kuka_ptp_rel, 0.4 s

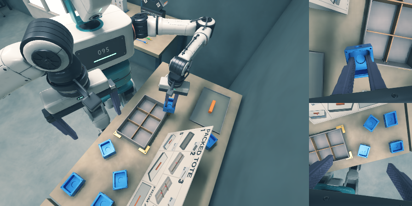R joints 115 33 -76 93 -66 115 -112, 413 -153 1224, 0 0 -100, 0 -100 0, 128. L joints 96 50 -94 120 94 -89 21, 386 194 990, 0 0 -100, -75 -66 0, 25. Torso joints 406. Base. Camera 666 -146 1629, -43 36 -83, 59 80 4

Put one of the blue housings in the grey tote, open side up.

R: PTP_REL {A1 -0.17, A2 0.07, A3 -0.06, A4 0.31, A5 -0.09, A6 -0.20, A7 0.13}
L: PTP_REL {A1 -1.41, A2 -15.62, A3 -0.47, A4 -5.16, A5 -1.24, A6 2.03, A7 -2.60}
L: GRIP(29.8)
SET_torso({t1 2.0})
